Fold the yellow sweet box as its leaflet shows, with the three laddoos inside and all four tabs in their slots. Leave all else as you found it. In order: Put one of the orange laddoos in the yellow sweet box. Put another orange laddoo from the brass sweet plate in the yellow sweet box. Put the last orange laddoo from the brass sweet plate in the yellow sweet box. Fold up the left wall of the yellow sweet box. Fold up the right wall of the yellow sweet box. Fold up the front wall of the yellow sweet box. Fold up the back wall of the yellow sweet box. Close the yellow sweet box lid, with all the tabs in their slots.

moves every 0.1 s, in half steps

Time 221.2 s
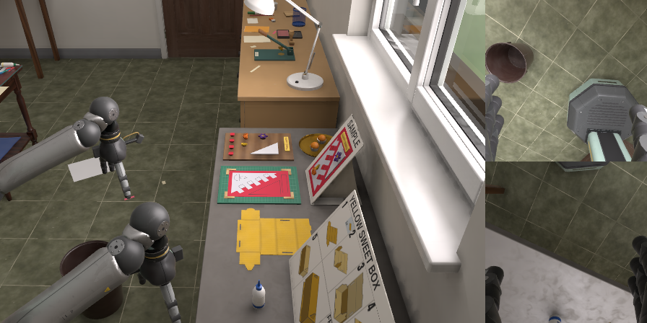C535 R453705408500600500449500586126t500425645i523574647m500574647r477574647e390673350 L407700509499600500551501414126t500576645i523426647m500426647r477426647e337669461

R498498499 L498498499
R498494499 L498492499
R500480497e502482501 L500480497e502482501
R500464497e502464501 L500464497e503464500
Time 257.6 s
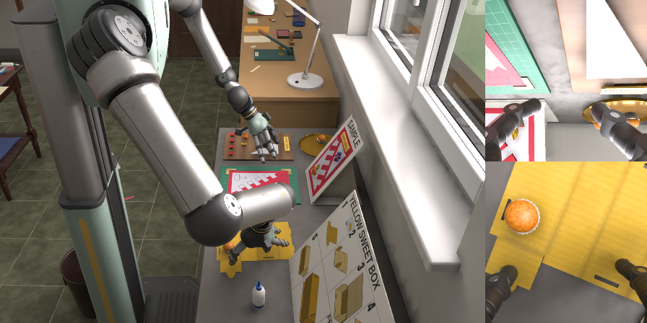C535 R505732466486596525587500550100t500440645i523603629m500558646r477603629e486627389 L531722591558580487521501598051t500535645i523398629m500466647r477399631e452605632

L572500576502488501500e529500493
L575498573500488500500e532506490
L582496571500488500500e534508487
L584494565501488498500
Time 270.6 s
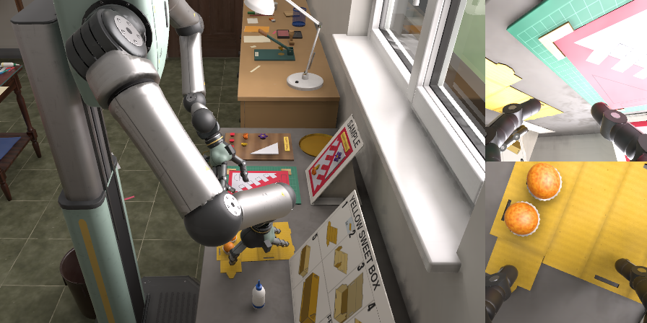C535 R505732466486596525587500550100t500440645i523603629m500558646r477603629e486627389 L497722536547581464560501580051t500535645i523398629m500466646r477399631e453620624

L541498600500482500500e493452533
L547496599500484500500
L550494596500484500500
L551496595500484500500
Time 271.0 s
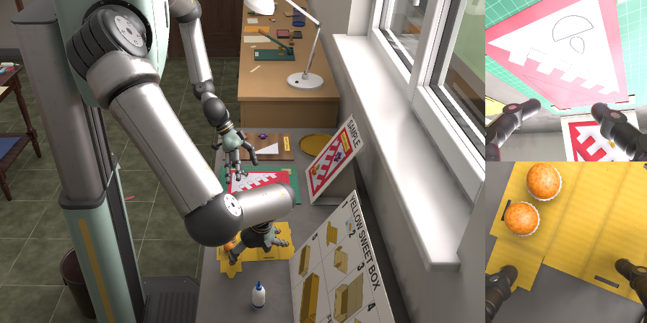C535 R505732466486596525587500550100t500440645i523603629m500558646r477603629e486627389 L505722555551581470550501586051t500535645i523398629m500466646r477399631e452609630

L558496593501484498500
L559496591501486498500
L562496591500486500500
L565494591500488500500
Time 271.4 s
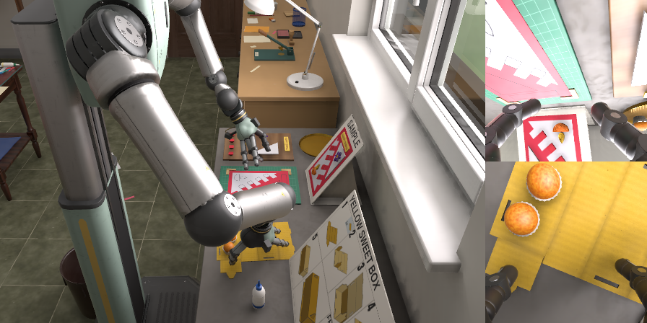C535 R505732466486596525587500550100t500440645i523603629m500558646r477603629e486627389 L520721578555580476539501592051t500535645i523398629m500466646r477399631e451604633

L563496587502492501500
L567496585502492501500
L569498579500492500500
L577498570500492500500e532506490
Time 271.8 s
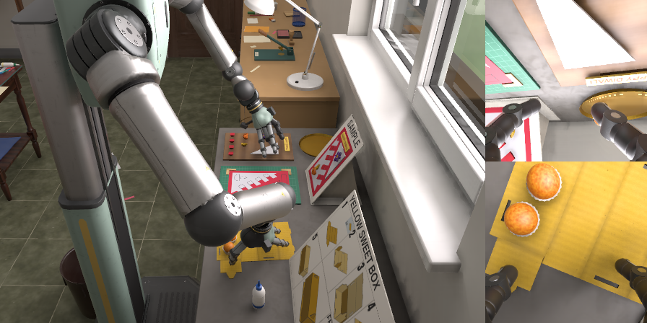C535 R505732466486596525587500550100t500440645i523603629m500558646r477603629e486627389 L535721597556581480533501594051t500535645i523398629m500466646r477399631e454602633

L585498558501490498500e543512483
L594496540501492498500
L597498521501496498500
L599498507500500497500
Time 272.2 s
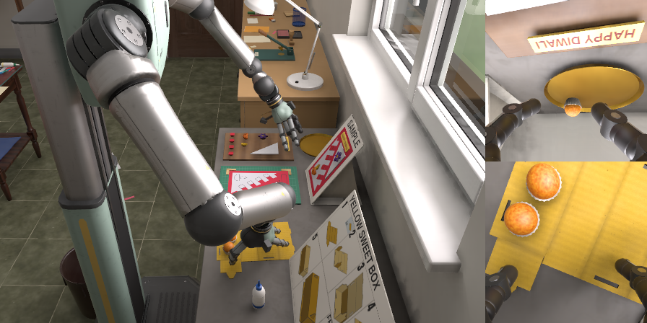C535 R505732466486596525587500550100t500440645i523603629m500558646r477603629e486627389 L555721607557580483528501596051t500535645i523398629m500466646r477399631e464606628

L588500495500502497500
L577498489500502497500
L570498485500502497500
L549498489
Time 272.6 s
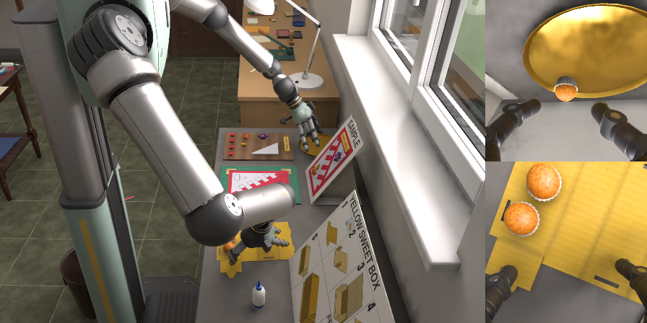C535 R505732466486596525587500550100t500440645i523603629m500558646r477603629e486627389 L571722606559579481530501596051t500535645i523398629m500466646r477399631e475612620

L521498494501500498500
hold
L497496497
hold
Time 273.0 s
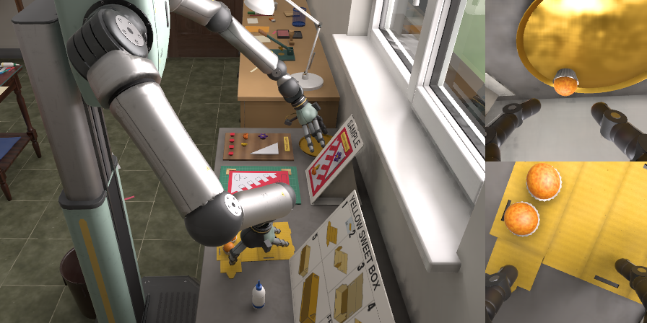C535 R505732466486596525587500550100t500440645i523603629m500558646r477603629e486627389 L576722605559578481530501595051t500535645i523398629m500466646r477399631e477612619

hold
hold
hold
L497496497
hold
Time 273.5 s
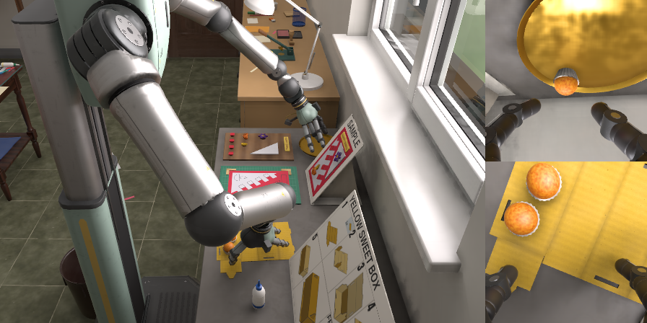C535 R505732466486596525587500550100t500440645i523603629m500558646r477603629e486627389 L576722604559578481530501595051t500535645i523398629m500466646r477399631e477612619

hold
L498498499
L501500498
L508510494
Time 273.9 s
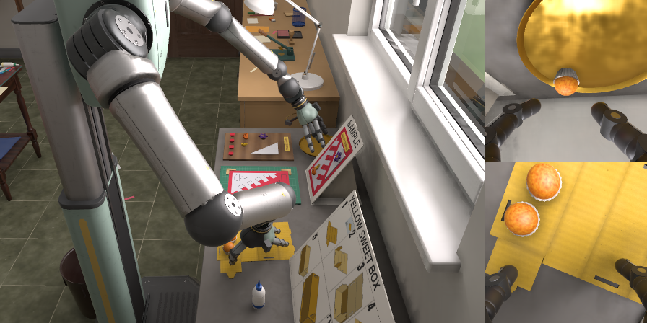C535 R505732466486596525587500550100t500440645i523603629m500558646r477603629e486627389 L577722604559578481530501595051t500535645i523398629m500466646r477399631e477613618

L513520490
L517526489
L519528490
L516528493
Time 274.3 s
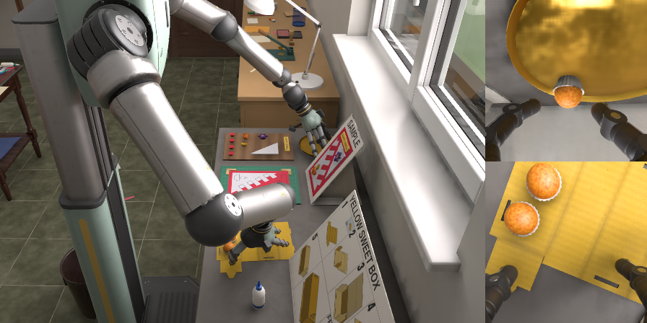C535 R505732466486596525587500550100t500440645i523603629m500558646r477603629e486627389 L581729602559578481530501595051t500535645i523398629m500466646r477399631e482618611

L512526495
L508522496
L505516497
L501508498
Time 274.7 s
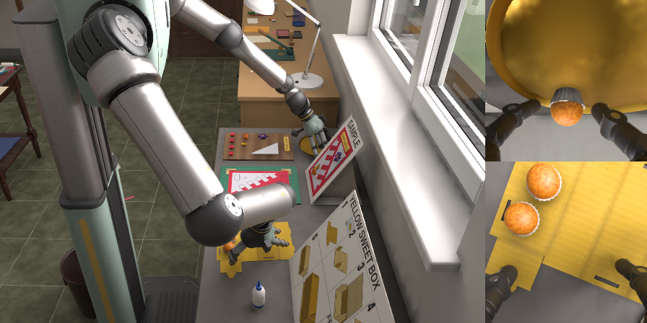C535 R505732466486596525587500550100t500440645i523603629m500558646r477603629e486627389 L583733602559578481530501595051t500535645i523398629m500466646r477399631e486622604

hold
hold
Lt500499500m500501500r500498498
Lt500495500m500504500
Lt500492500m500508500
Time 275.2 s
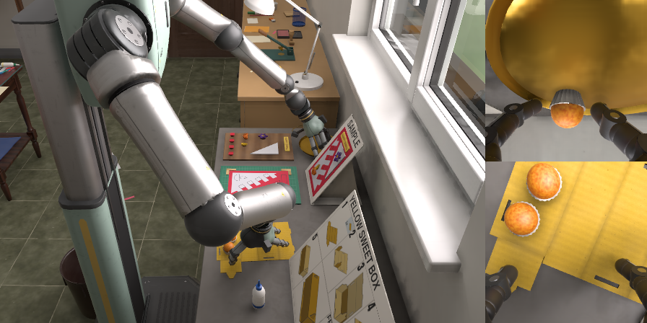C535 R505732466486596525587500550100t500440645i523603629m500558646r477603629e486627389 L583734602559578481530501595047t500533645i523398629m500469646r477400631e486623603

Lt500489500m500511500
Lt500489500m500511500
Lt500497499i500501501m500504499r500499499
Lt500496499i500504503m500507498r500502502
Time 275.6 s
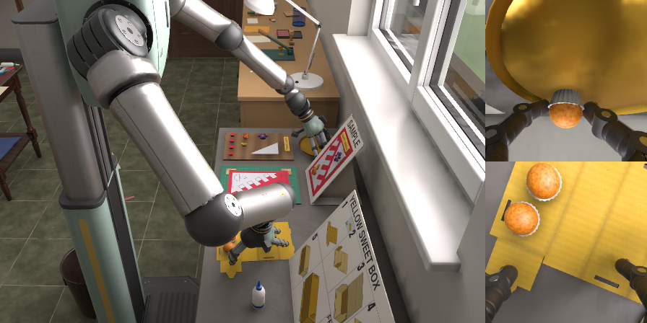C535 R505732466486596525587500550100t500440645i523603629m500558646r477603629e486627389 L583734602559578481530501595032t500526645i523398630m500476646r477400632e486623603

Li500507506r500505504
Lt500494499m500508498r500506504
Li500506505r500505504
L498496499i500506504r500506504
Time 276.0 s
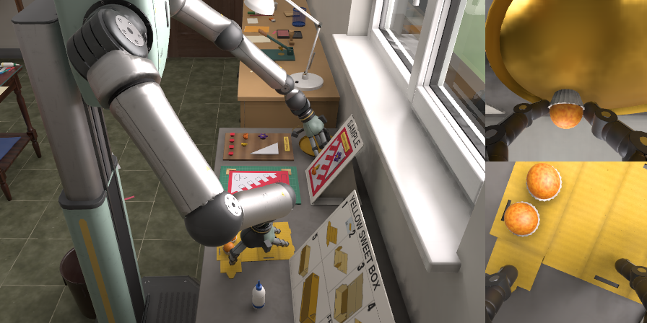C535 R505732466486596525587500550100t500440645i523603629m500558646r477603629e486627389 L583734602559578481530501595030t500525645i523405636m500477646r477406636e486623603

L498488499r500507504
L498482499r500504503
L497474500i500505503r500504503
L496470499i500506504r500504502
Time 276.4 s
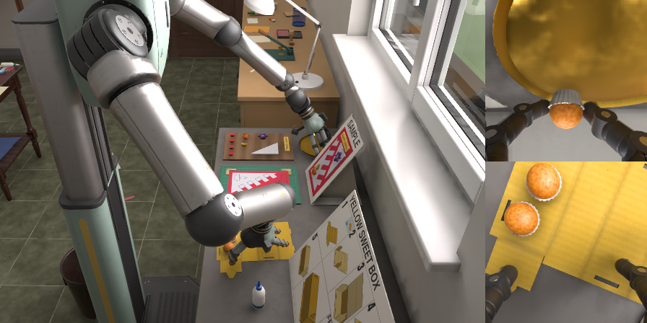C535 R505732466486596525587500550100t500440645i523603629m500558646r477603629e486627389 L583730602559578481530500595030t500525645i523411639m500477646r477411640e485620606

L492464501i500506504r500500499
L489464501i500504502r500498499
L490476502r500502501
hold
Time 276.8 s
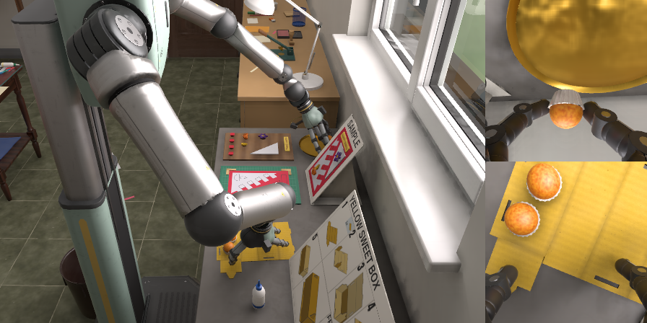C535 R505732466486596525587500550100t500440645i523603629m500558646r477603629e486627389 L581724603559578481530500595030t500525645i523416642m500477646r477411640e482616613

Li500502501r500501500
L500498497r500501500
L496496499r500502501
L475494505
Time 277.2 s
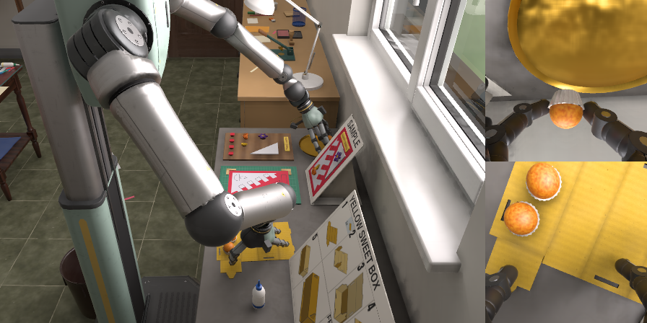C535 R505732466486596525587500550100t500440645i523603629m500558646r477603629e486627389 L581724602559578481530501595030t500525645i523417643m500477646r477415642e482616613

L453492513502498501500
L439488517500498503500
L430488515e460472542
L423488508500498503500
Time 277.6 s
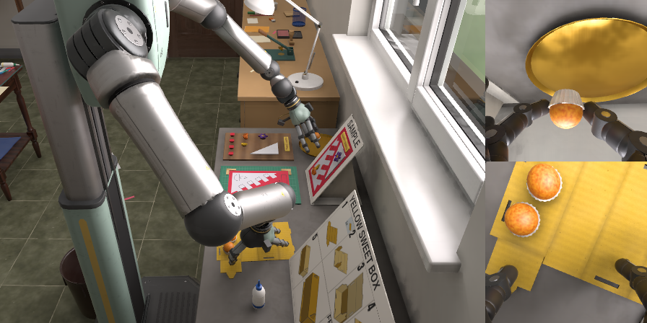C535 R505732466486596525587500550100t500440645i523603629m500558646r477603629e486627389 L567723606558580482529501596030t500525645i523418643m500477646r477418643e473611622

L418488502
L409492494
L404496487502502501500
L404498472502506501500
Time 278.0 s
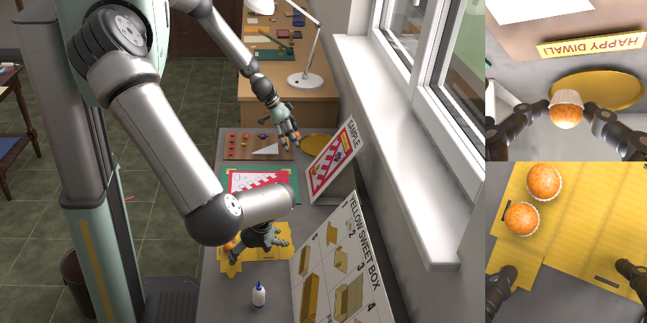C535 R505732466486596525587500550100t500440645i523603629m500558646r477603629e486627389 L548721604557581483529500596030t500525645i523418643m500477646r477418643e461605630

L408498454499508502500
L415500439499508502500
L424500431500508500500
L431500427500508500500
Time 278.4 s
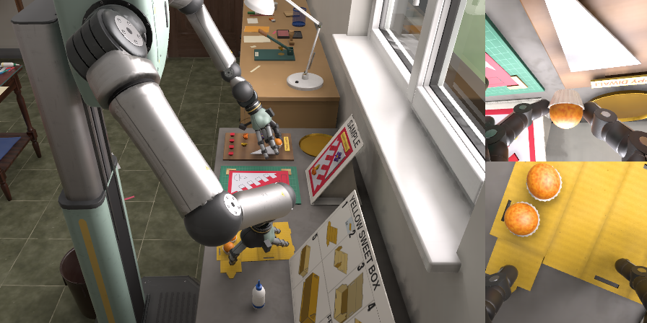C535 R505732466486596525587500550100t500440645i523603629m500558646r477603629e486627389 L530722591555581479534501594030t500525645i523418643m500477646r477418643e454602633

L433500421498508499500
L436498418498510499500
L434498414500510500500e500514494
L437498413500512500500
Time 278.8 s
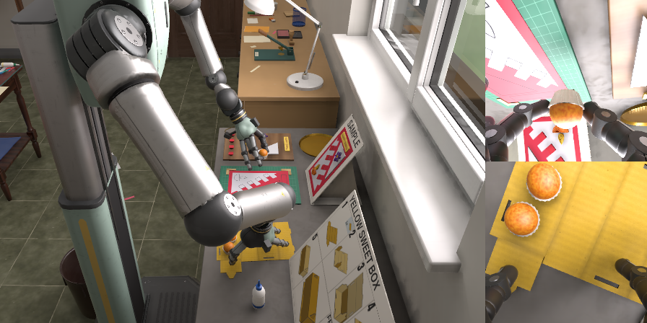C535 R505732466486596525587500550100t500440645i523603629m500558646r477603629e486627389 L516722573554581475541501591030t500525645i523418643m500477646r477418643e451604633

L441500409500516500500
L444502411500516500500
L449502408498516499500
L454500409501514498500
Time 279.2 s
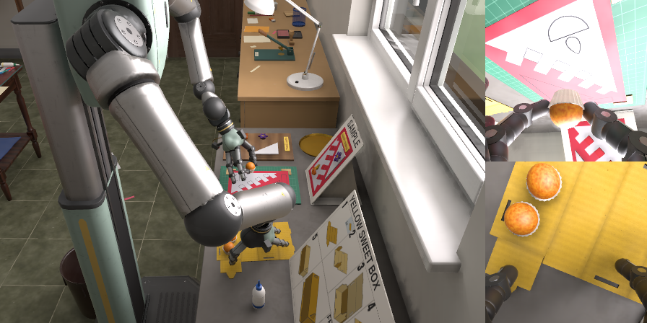C535 R505732466486596525587500550100t500440645i523603629m500558646r477603629e486627389 L505722553551580469551501586030t500525645i523418643m500477646r477418643e451610630

L455498407500514500500
L457498404500516500500
L460500401500516500500e517546467
L466502401500516500500e522548461
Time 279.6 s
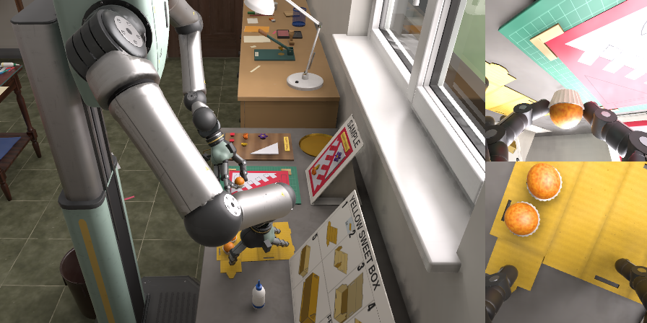C535 R505732466486596525587500550100t500440645i523603629m500558646r477603629e486627389 L496722533547581464561501579030t500525645i523418643m500477646r477418643e453620624

L473504402502516501500
L476508404505516504500
L479508410506516505500
L484510413505516507500
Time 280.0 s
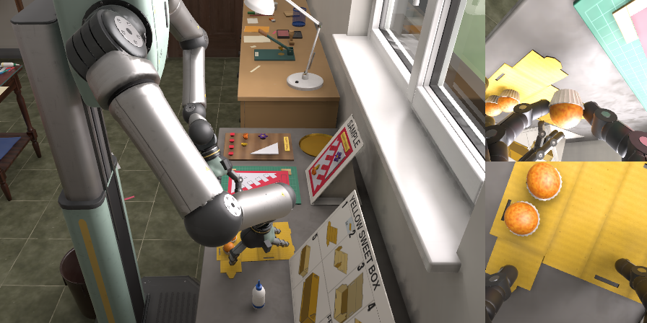C535 R505732466486596525587500550100t500440645i523603629m500558646r477603629e486627389 L491724512540583461570500571030t500525645i523418643m500477646r477418643e458631613

L489512420505514507500
L492516425506514505500
L494520432505514504500e529530446
L496526449497510500500e519522459
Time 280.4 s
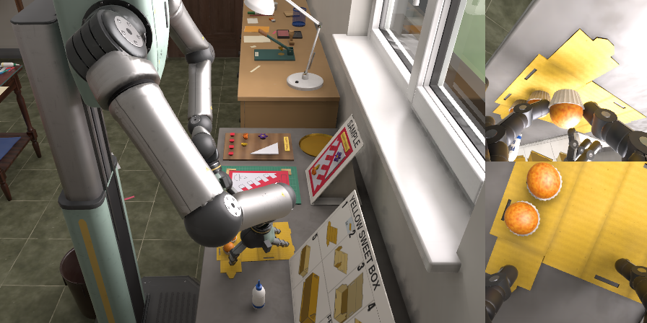C535 R505732466486596525587500550100t500440645i523603629m500558646r477603629e486627389 L490728497533585460577500564030t500525645i523418643m500477646r477418643e463639602

L497530466492506494500
L496526483491504492500
L497520495492502494500
L499510502
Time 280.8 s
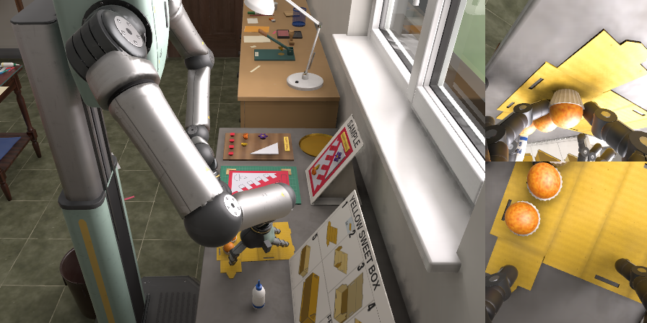C535 R505732466486596525587500550100t500440645i523603629m500558646r477603629e486627389 L489734493536581454578500562030t500525645i523417643m500477646r477418643e463642597

hold
hold
hold
Lt500497499m500504499
Lt500499500m500501500
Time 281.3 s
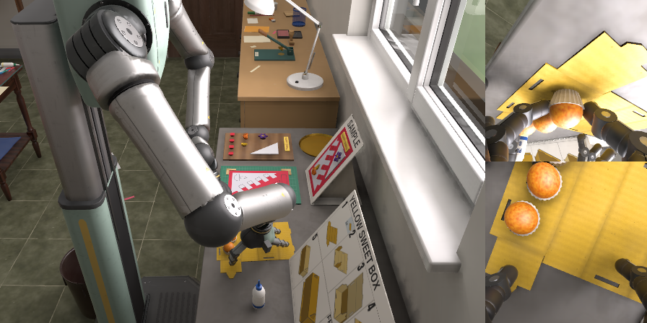C535 R505732466486596525587500550100t500440645i523603629m500558646r477603629e486627389 L489734493535581454578501562031t500525645i523417643m500477646r477418643e463642597

Lt500501500m500499500
hold
Lt500502500m500499500
Lt500502500
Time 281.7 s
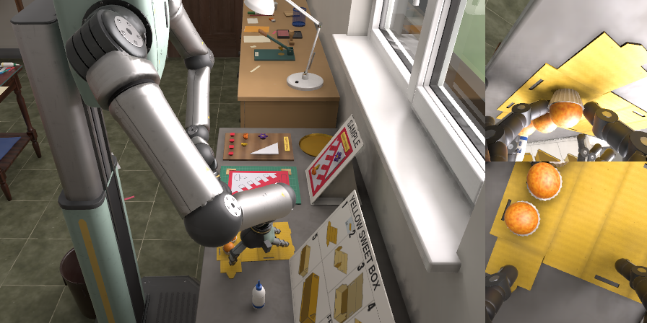C535 R505732466486596525587500550100t500440645i523603629m500558646r477603629e486627389 L489734493535581454578501562034t500527645i523417643m500475646r477418643e463642597

Lt500506500i500499499m500495500r500499499
Lt500506500i500492495m500493500r500490494
Li500488493m500494500r500487492
L498500499t500503500i500481487r500485490
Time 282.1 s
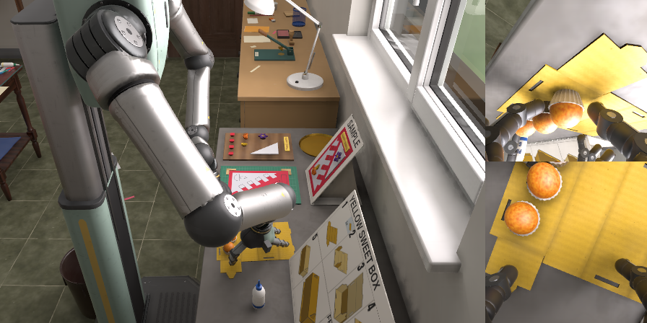C535 R505732466486596525587500550100t500440645i523603629m500558646r477603629e486627389 L489734493536582454578501562044t500532645i523411639m500469646r477410639e463642597

Lt500502500r500489491
Li500492493r500492494
L496492502r500495496
L493482505500498500500
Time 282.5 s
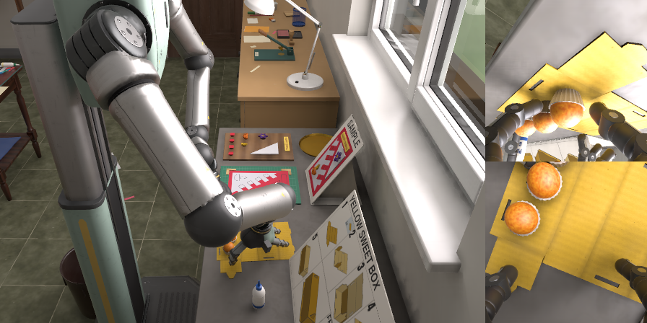C535 R505732466486596525587500550100t500440645i523603629m500558646r477603629e486627389 L489734493536581454578500562047t500533645i523398630m500468646r477398630e463642597

R499502502 L491470508502498501500r500499499
R500508500500498500500 L491464508505500504500
R500510500 L494460508511500509500t500501500m500499500
R500512500 L496456507517498514500
